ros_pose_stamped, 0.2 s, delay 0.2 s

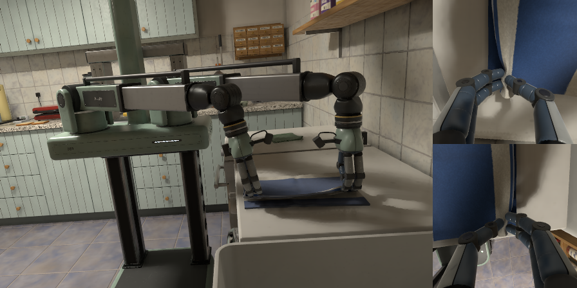R 465 432 892, 11 22 -97, 99 -6 10, 1, tips 0 -10 146, 12 9 147, -12 8 147. L 474 663 889, 4 0 -100, -100 2 -4, 1, tips 0 8 142, 12 -9 144, -12 -10 144. Camera 1172 389 1194, -97 -6 -24, -4 100 -9
right_pose: {position: {x: 0.4646, y: 0.4322, z: 0.8916}, orientation: {x: -0.720, y: -0.683, z: -0.115, w: 0.041}}
right_gripper: {position: 0.0010}
right_thumb: {thumb_x: 0.0000, thumb_y: -0.0096, thumb_z: 0.1458}
right_index: {index_x: 0.0115, index_y: 0.0086, index_z: 0.1469}
right_middle: {middle_x: -0.0115, middle_y: 0.0084, middle_z: 0.1471}
left_pose: {position: {x: 0.4738, y: 0.6633, z: 0.8888}, orientation: {x: -0.699, y: 0.715, z: -0.015, w: 0.012}}
left_gripper: {position: 0.0005}
left_thumb: {thumb_x: 0.0000, thumb_y: 0.0082, thumb_z: 0.1421}
left_index: {index_x: 0.0115, index_y: -0.0090, index_z: 0.1440}
left_middle: {middle_x: -0.0115, middle_y: -0.0097, middle_z: 0.1442}

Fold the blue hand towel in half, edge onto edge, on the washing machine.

right_pose: {position: {x: 0.4543, y: 0.4325, z: 0.9166}, orientation: {x: -0.720, y: -0.683, z: -0.114, w: 0.041}}
right_gripper: {position: 0.0002}
right_thumb: {thumb_x: 0.0000, thumb_y: -0.0013, thumb_z: 0.1453}
right_index: {index_x: 0.0115, index_y: -0.0003, index_z: 0.1470}
right_middle: {middle_x: -0.0115, middle_y: 0.0005, middle_z: 0.1473}
left_pose: {position: {x: 0.4635, y: 0.6636, z: 0.9145}, orientation: {x: -0.699, y: 0.715, z: -0.014, w: 0.012}}
left_gripper: {position: 0.0000}
left_thumb: {thumb_x: 0.0000, thumb_y: 0.0022, thumb_z: 0.1401}
left_index: {index_x: 0.0115, index_y: -0.0039, index_z: 0.1431}
left_middle: {middle_x: -0.0115, middle_y: -0.0044, middle_z: 0.1427}
